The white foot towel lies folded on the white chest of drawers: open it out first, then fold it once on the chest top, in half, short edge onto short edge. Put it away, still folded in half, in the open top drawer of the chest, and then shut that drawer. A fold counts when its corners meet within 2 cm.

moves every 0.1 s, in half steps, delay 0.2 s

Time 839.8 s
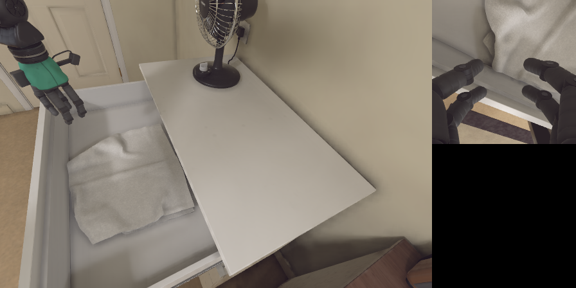C549 R409595355505600497585494447044t519470647i518530647m482530647r482470646e399534333

R501500492500482500500t500495500i500505500m500505500r500495500
R501500484498462502500t500486500i500513500m500513500r500487500
R502500478498446502500t500479500i500521500m500521500r500479500
R502500474498434504500t500475500i500526500m500526500r500474500
R502500470498428504500t500477500i500527500m500527500r500473500
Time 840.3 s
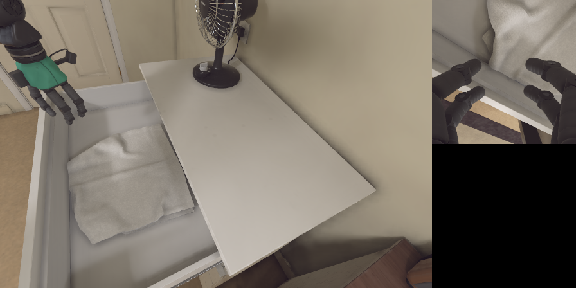C549 R409595353505600497593494465061t519461647i518538647m482538647r482462647e399534330

R504500470498426504500t500478500i500523500m500523500r500476500
R502500470498426504500t500487500i500515499m500515499r500485499
R502500470498426502500t500493499
R502500470498426502500t500497500
R502500470498426504500
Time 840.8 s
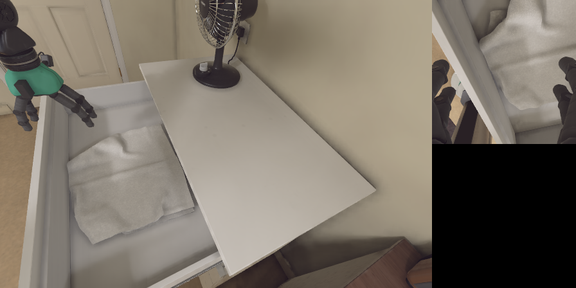C549 R410595345503600498594498533126t519428647i518573647m482573647r482427647e400534321

R502500470500426504500t499500500
R502500470500426502500t500501500
R502500470500426502500
R502500470498426502500
R502500470498426502500
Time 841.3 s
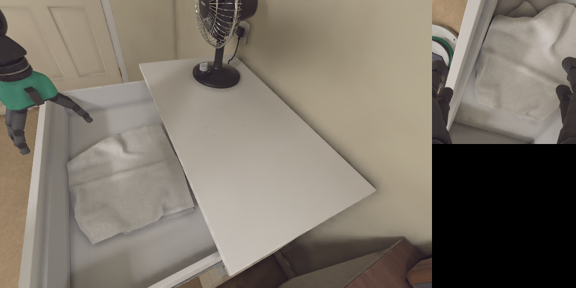C549 R410595337502600499549500587126t518426647i518574647m482574647r482426646e401534312

R502500470500426502500
R502500470500426502500
R502500472500428502500
R502500478500444502500
R501500484500462502500
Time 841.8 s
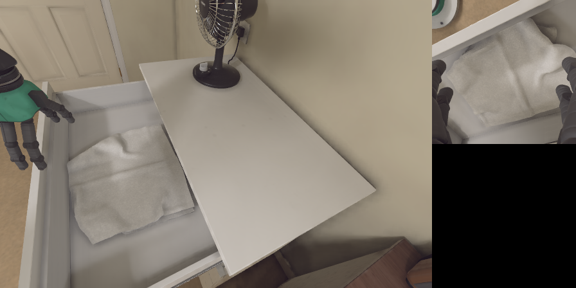C549 R411595328501600500480500598126t519426647i518574647m482574647r482426646e402534304

R501500492500480500500
hold
hold
R497500514494516500500t500504500i500496500m500496500r500505500
R494500526486534497500t500505500i500495500m500495500r500506500
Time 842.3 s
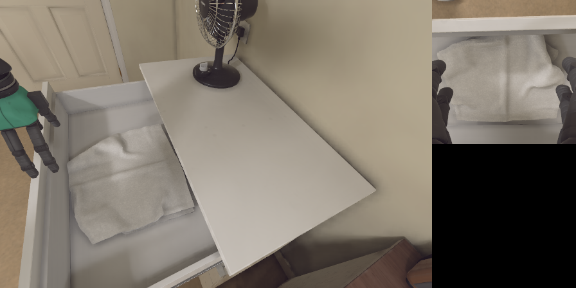C549 R411595325500600500456500590126t519426647i518574647m482574647r482426646e402534302

R491498539480550494500i500495500m500495500r500505500
R490496545477562492500t500503500i500496500m500496500r500505500
R490492549475566488500t500503500i500495500m500496500r500505500
R490488551475566484500t500503500i500496500m500496500r500505500
R488486551475566480500t500503500i500496500m500496500r500505500
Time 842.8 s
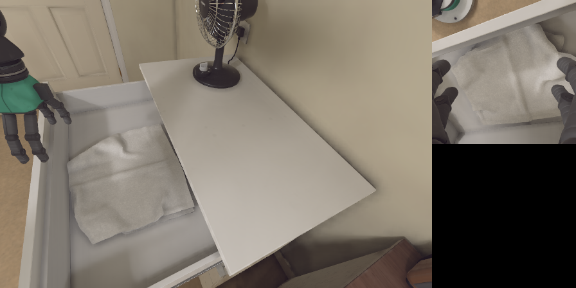C549 R409595334502599483498517599119t519432647i518567647m482567647r482434647e400534323

R488484549476566478500t500503500i500496500m500496500r500505500
R488482549478562474500t500503500i500496500m500496500r500505500
R490480549478560470500t500503500i500496500m500496500r500505500
R493486536486544477500t500503500i500496500m500496500r500505500
R497496516497520490500t500503500i500496500m500496500r500505500
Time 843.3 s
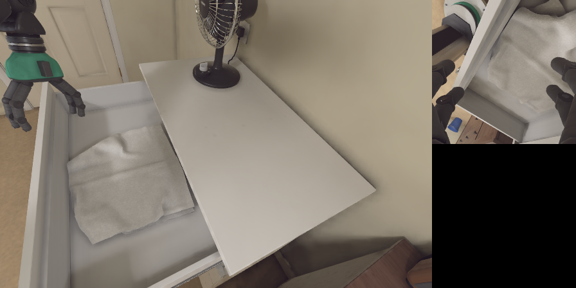C549 R406590347505591459560530575107t519438647i518560647m482560647r482442647e397534351

Rt500504500i500496500m500496500r500505500
Rt500504499i500496500m500496500r500505500
Rt500504499i500496500m500496500r500505500
Rt500504500i500496500m500496500r500505500
Rt500504500i500495500m500496500r500505500
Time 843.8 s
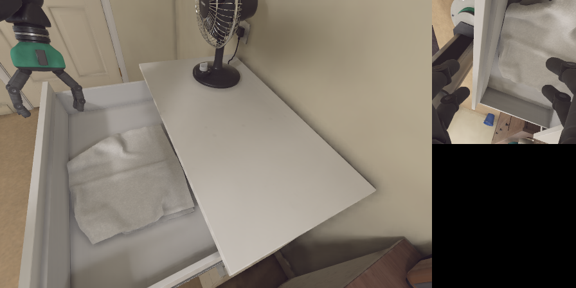C549 R405589351505589455572528564095t519444647i518554647m482554647r482449647e396534354

Rt500504500i500495500m500496500r500505500
Rt500504500i500495500m500496500r500505500
Rt500504500i500495500m500495500r500505500
Rt500504500i500495500m500495500r500505500
R500502500t500504500i500495500m500495500r500505500
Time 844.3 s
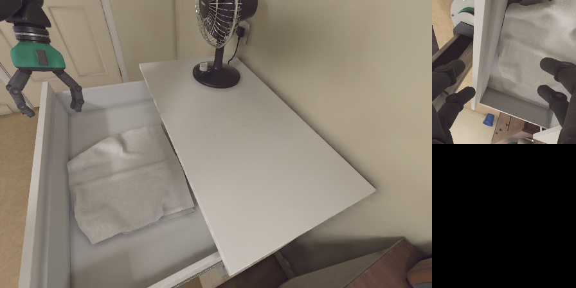C549 R405589351505589455572528564082t519450647i518548647m482549647r482457647e396534354

R500510500t500504500i500495500m500495500r500505500e500510502
R500522500t500504500i500495500m500495500r500505500e500522502
R500534500t500504500i500495500m500495500r500505500e500534502
R500544500t500505500i500495500m500495500r500505500e500540498
R500554500t500505500i500495500m500495500r500505500e500542494
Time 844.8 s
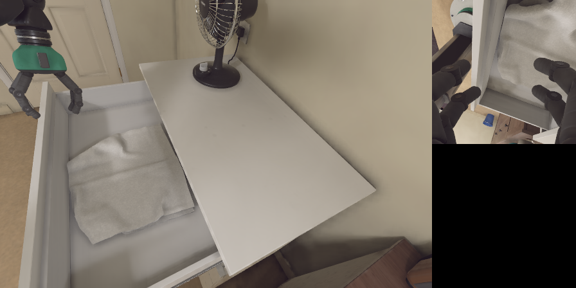C549 R405592351505589455572527564068t519456647i518540647m482541647r482464647e396538354

R500556500t500505500i500495500m500495500r500505500e500544494
R500554500t500505500i500495500m500495500r500505500e500542496
R500552500t500505500i500495500m500495500r500505500e500542500
R500552500t500505500i500495500m500495500r500505500e500542500
R500552500t500505500i500495500m500495500r500505500e500542500
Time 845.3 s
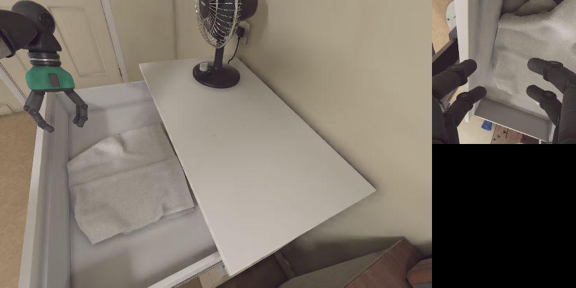C549 R405605351505590457572527564054t519464647i518533647m482534647r482471647e396551353

R500552500t500505500i500495500m500495500r500505500e500542500
R500550500t500505500i500495500m500495500r500505500e500542500
R500554500t500505500i500495500m500494500r500505500e500542500
R500552500t500505500i500495500m500494500r500505500e500542500
R500552500t500505500i500495500m500494500r500505500e500542500
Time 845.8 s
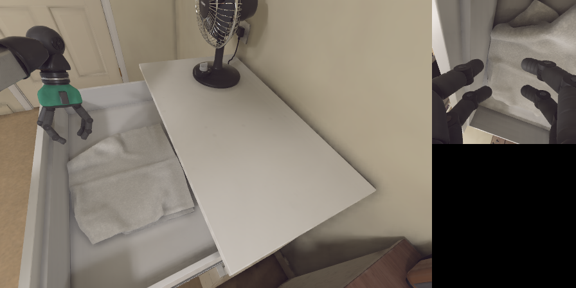C549 R405617351505590457572527564039t519472647i518526647m482527647r482478647e396563353

R500550500t500505500i500495500m500494500r500505500e500542502
R500546500t500505500i500495500m500494500r500505500e500542504
R500534500t500505500i500495500m500494500r500505500e499538508
R500518500t500505500i500495500m500494500r500505500e500522506
Rt500505500i500495500m500494500r500505500e500506502
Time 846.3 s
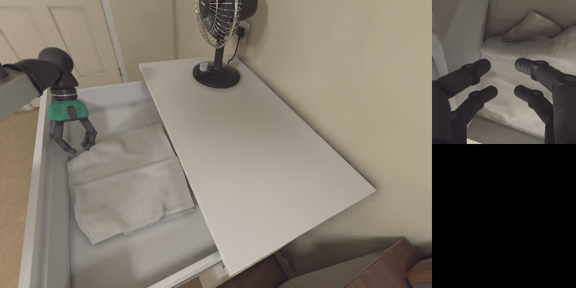C549 R405630351505590456572527564023t519480647i518519647m482518647r482485647e396575353

Rt500505500i500494500m500494500r500505500
Rt500505500i500494500m500494500r500505500
Rt500505500i500494500m500494500r500505500
Rt500505500i500494500m500494500r500504500
Rt500505500i500494500
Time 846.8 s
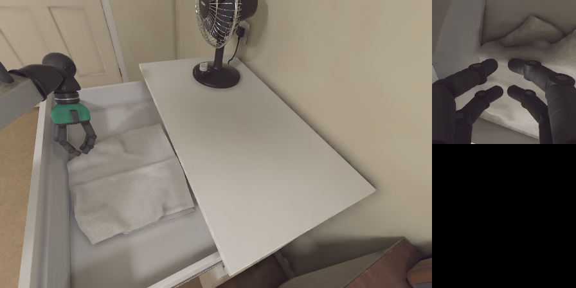C549 R405631350505589455572528564007t519487647i518511647m482510647r482492647e396576353

R500504506502504502500t500505500m500496499
R497508512508510505500t500501500i500498499r500503499
R495512518513514507500t500508496i500487493m500485493r500514493
R492512523517520511500t500517490i500474484m500473484r500527484
R492512529521524514500t500526484i500464474m500462473r500538473
